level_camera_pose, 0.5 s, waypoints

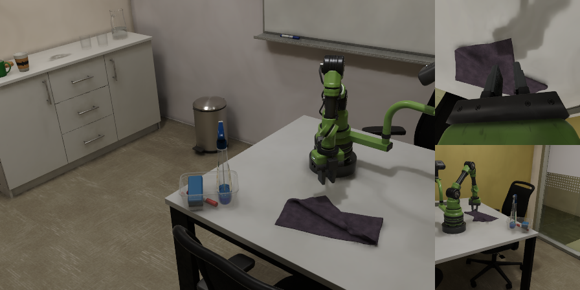R 314 868 1404, 0 100 0, 98 0 22, 23. Camera 960, -3 46 89, 100 6 0
R579717601500600500598500522023

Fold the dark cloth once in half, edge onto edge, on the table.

R578737601500600500598500522026
